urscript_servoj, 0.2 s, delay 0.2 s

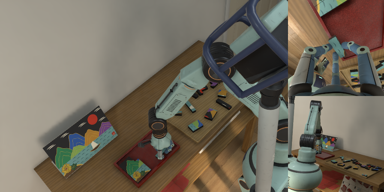R joints -40 29 111 -9 34 103, 337 299 69, 0 0 -100, 57 -82 0, 24, tips 0 -19 146, 23 12 147, -14 7 146. Torso joints 278. Base. Camera -226 748 1221, 56 -40 -73, -69 -71 -13
servoj([-0.6994, 0.5112, 1.9394, -0.1613, 0.5948, 1.7954])
rq_move(212)
set_thumb([0.000, -0.019, 0.146])
set_index([0.023, 0.012, 0.147])
set_middle([-0.014, 0.007, 0.146])
set_torso([0.278])
set_base([0.000, 0.000, 0.0000])

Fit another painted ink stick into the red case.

servoj([-0.7620, 0.5986, 1.8213, -0.1523, 0.6317, 1.9338])
rq_move(239)
set_thumb([0.000, -0.018, 0.146])
set_index([0.019, 0.011, 0.146])
set_middle([-0.012, 0.006, 0.146])
set_base([0.000, 0.000, 0.0004])
